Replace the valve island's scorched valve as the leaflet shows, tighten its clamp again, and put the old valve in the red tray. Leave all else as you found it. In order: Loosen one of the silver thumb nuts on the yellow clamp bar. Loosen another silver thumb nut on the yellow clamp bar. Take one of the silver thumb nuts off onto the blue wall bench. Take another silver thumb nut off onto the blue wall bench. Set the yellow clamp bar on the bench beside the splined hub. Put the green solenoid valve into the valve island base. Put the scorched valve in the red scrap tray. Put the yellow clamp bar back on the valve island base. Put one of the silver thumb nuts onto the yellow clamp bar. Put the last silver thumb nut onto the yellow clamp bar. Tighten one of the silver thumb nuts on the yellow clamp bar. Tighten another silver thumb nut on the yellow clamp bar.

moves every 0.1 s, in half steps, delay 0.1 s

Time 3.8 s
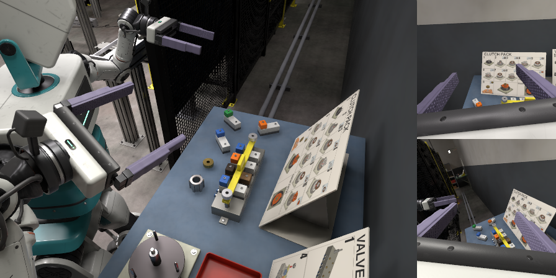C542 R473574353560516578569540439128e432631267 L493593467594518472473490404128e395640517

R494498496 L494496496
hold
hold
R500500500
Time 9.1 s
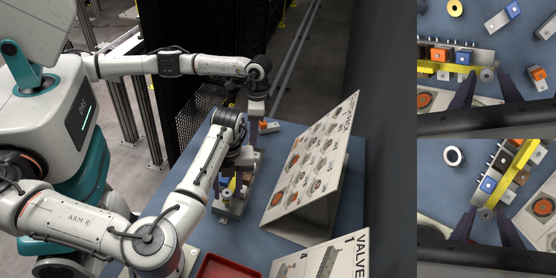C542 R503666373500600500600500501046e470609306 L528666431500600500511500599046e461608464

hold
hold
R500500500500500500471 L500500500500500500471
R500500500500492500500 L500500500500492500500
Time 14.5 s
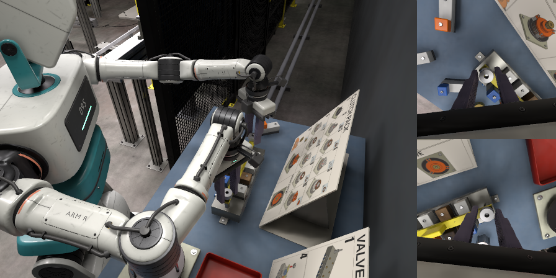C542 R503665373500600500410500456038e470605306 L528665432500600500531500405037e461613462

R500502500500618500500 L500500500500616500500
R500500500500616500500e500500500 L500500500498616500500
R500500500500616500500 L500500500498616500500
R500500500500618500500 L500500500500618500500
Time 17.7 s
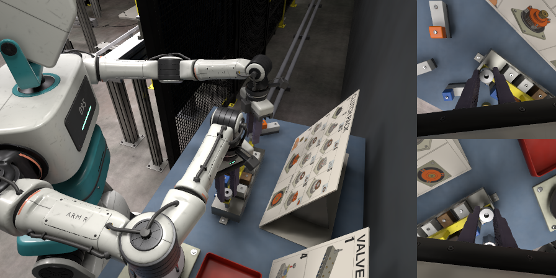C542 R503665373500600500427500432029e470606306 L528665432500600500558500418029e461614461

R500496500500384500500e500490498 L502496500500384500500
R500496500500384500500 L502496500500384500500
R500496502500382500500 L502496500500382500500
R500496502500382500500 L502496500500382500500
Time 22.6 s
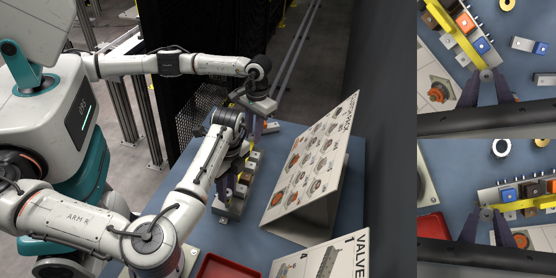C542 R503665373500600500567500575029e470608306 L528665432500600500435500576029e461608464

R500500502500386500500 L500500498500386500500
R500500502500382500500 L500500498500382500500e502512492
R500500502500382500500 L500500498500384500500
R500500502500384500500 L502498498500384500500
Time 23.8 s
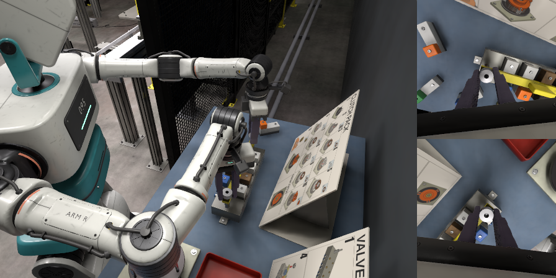C542 R503665372500600499408500461029e470605306 L528665432500600500527500404029e461613462

R500498502500382502500e500494500 L502498500500384500500
R500498502500384500500 L502496500500382500500
R500498502500384500500 L502496500500382500500
R500496502500382502500 L502496500500384500500
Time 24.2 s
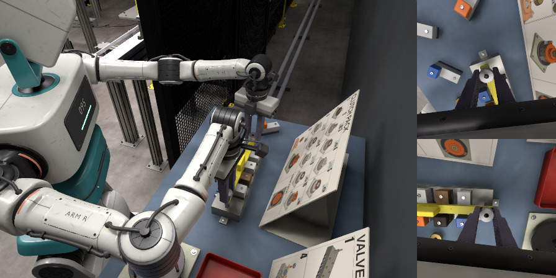C542 R503665373501600499463500407029e470605306 L528665432500600500587500452029e461614461

R500496502500382502500e500494500 L502496500500384500500
R500496502500384500500 L502496500500382500500
R500496502500384500500 L502496500500382500500
R500496502500390500500 L500496500500392500500e500510490
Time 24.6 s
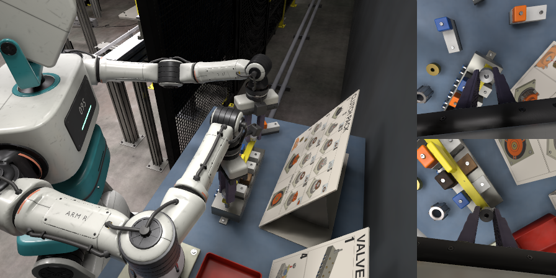C542 R503665373500600500550499413029e470604306 L528665432500600500592500538029e460616460

R500496502502432500500 L500496500500434500500
L500496500500478500500
R500496500500496500500
hold
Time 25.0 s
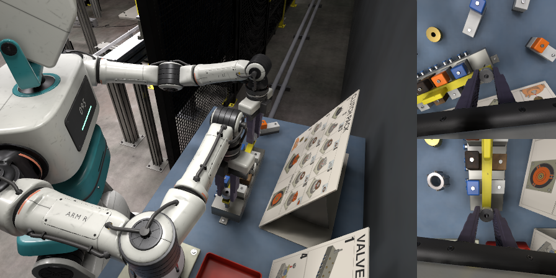C542 R503665373500600500586500450029e470605305 L528665432500600500561500579029e460618459

hold
R500496502500502500510 L500496500500500500510
R500496502500500500508 L500496500500500500509
hold
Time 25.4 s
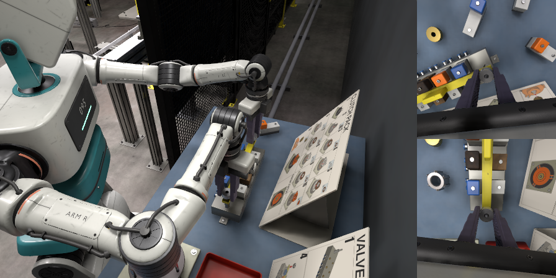C542 R503665373500600500587500450029e470605306 L528665431500600500561500579039e460617459

hold
hold
hold
R500502498500510500500 L500502500500508500500
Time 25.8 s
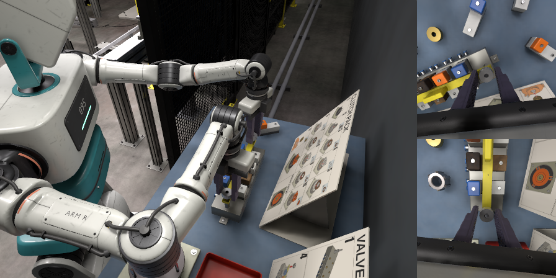C542 R503664373500600500587500450037e470604306 L528664432500600500561500579038e460617459

R500502498500550500500e500492498 L500500500500550500500
R500502498500594500500 L500500500500594500500
R500500500500614500500 L500500500500612500500
R500500500500618500500 L500500500500616500500
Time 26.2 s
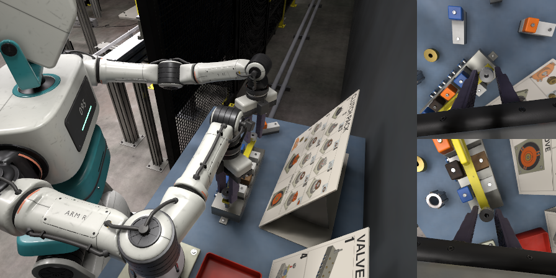C542 R503665373500600500543500410037e470604306 L528665431500600500595500531038e461616460

R500500500500616500500 L500500502500618500500
R500500500500616500500e500498500 L500500502500618498500
R500500500500618500500 L502500500500616498500
R500500500500618500500 L500500500500616500500
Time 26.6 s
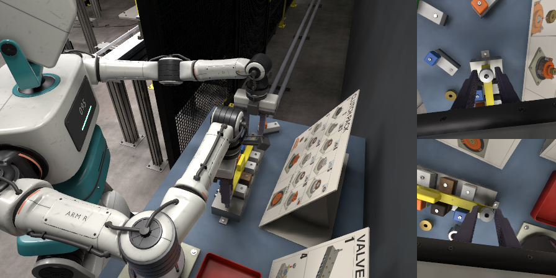C542 R503664373500600500456500410037e470605306 L528665432500600500584500445038e461614461

R500502498500616500500 L500500500500616500500
R500500500500616500500e500498500 L500500500500616500500e500500500
R498500500500616500500 L500500500500618500500
R500500500500618500500 L500502500500618500500
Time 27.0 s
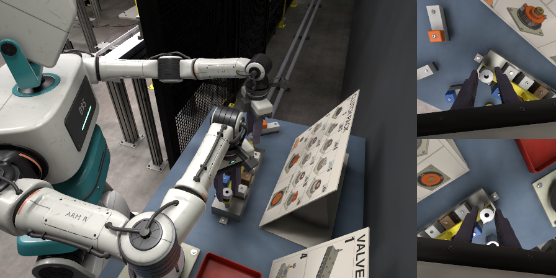C542 R503665373500600500403500478037e470605305 L528665431500600500509500400038e461612462

R500502500500618500500 L502500500500616500500
R500500500500616502500e500498500 L500500500500616500500
R500500500500616502500 L500500500500616500500
R500500500500616500500 L500500500500618500500
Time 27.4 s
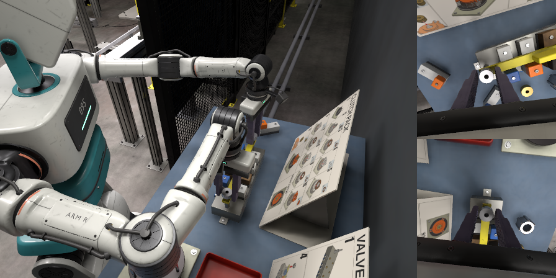C542 R503665373500600500422500563037e470606306 L528665432500600501428500431038e461610463

R500502500500616500500 L500500498498618500500
R500500500500618500500e500502500 L500500500500616500500
R500500500500618500500 L500500502500616500500
R500500500500616500500 L500500500500616500500
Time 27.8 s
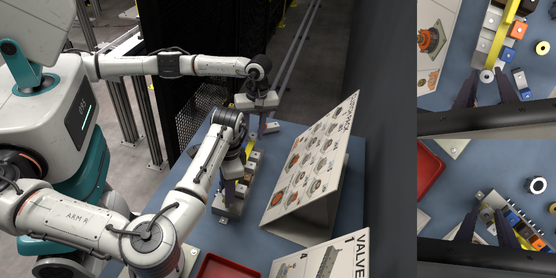C542 R503665373500600500500500600037e470607306 L528665431500600500401500513038e461609464

R500502500500616502500e500500500 L500500500500616500500
R500500502500608500463 L500500500500610500463
R500498500500568500500 L500500502500568500500
R500500500 L500500500
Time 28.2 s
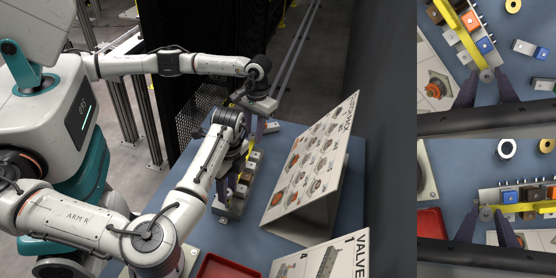C542 R503665373500600500565500576037e470607306 L528665432500600500434500575038e461608464

hold
R500500500500500500500
hold
R500500502500492500500 L500500498500492502500
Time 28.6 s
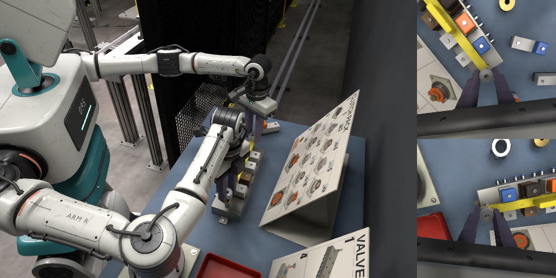C542 R503665373500600500568500573029e470607306 L528665432500600500436500577029e461608465

R500500502500450500500 L500500498500452500500
R500500502500406500500 L500500498500406500500e500510496
R500500502502386500500 L500500498500386500500
R500500502502382500500e500492498 L500500498500384500500
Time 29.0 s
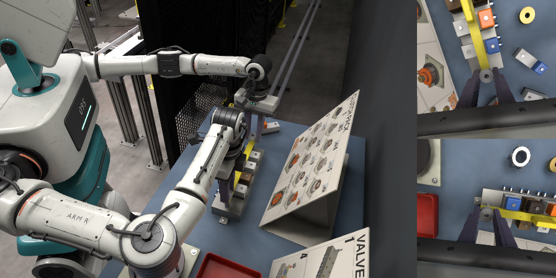C542 R503665373500600500516500599029e470607306 L528665432500600500404500528029e461609464

R500498502500382500500 L500500498500382500500
R500498502500382500500 L500498498500382500500
R500498502502382500500 L502498498500384500500
R500498502502384500500 L502498498500384500500
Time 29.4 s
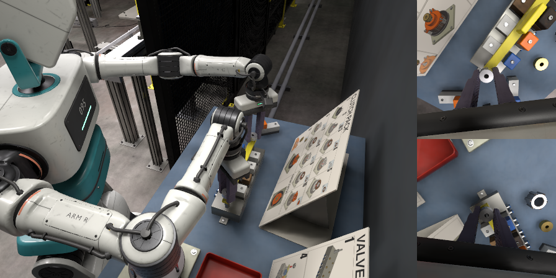C542 R503665373500600500432500574029e470606306 L528665432500600500418500443029e461610463

R500498502500384500500e500494500 L502498498500382500500
R500498502500382500500 L502498498500382500500e498512492
R500498502500382502500 L502498498500382498500
R500498500500382502500 L502498500500382498500
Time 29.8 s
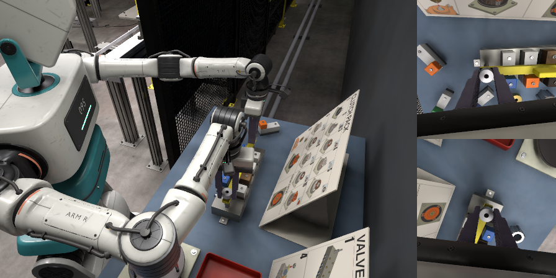C542 R503665373500600499400500504029e470605306 L527665432499600500483500402029e461611462

R500498500502382500500e500496498 L502498500500382498500
R500498500502384500500 L502498500500384500500
R500496500500384502500 L502498500500384500500
R500496502500384500500e500496500 L502496500500382498500
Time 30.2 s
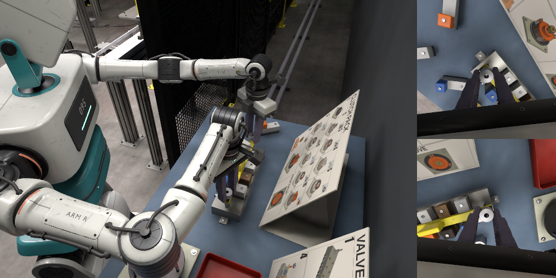C542 R503665373500600499443500418029e470605306 L528665431499600500574500433029e461613461

R500496502500382500500 L502496500500382498500
R500496502500382500500 L502496500500384500500
R500496500500384500500e500490498 L502496500500384500500
R500496502500382500500 L502496500502382500500
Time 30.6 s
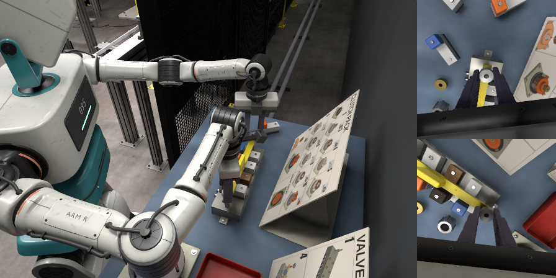C542 R503665373501600500529500404029e470604305 L528665431500600499599500516029e460615460

R500496502500382500500 L500496500502382500500
R500496502500392500500 L500496500500392500500e500508490
R500496502500434500500 L500496500500434500500
R500496502500476500500 L500496500500476500500
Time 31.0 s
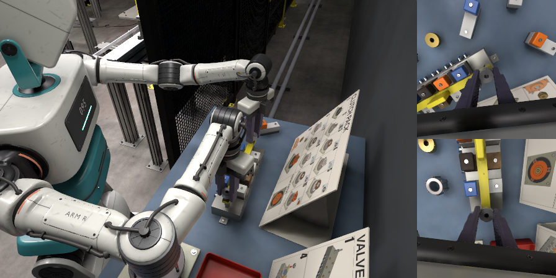C542 R503665373501600500586499448029e470604305 L528665432500600500562500578029e460617458

hold
hold
R500496502500502500510 L500496500500502500510
R500496502500502500509 L500496500500502500509
hold
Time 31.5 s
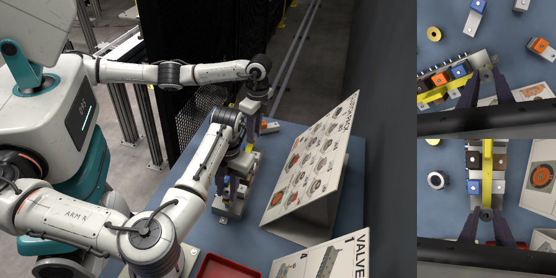C542 R503665373501600500587499450029e470604305 L528665432500600500561500579029e460617458

hold
L498500500500500500500
hold
R500502498500508502500 L500502502500508500500
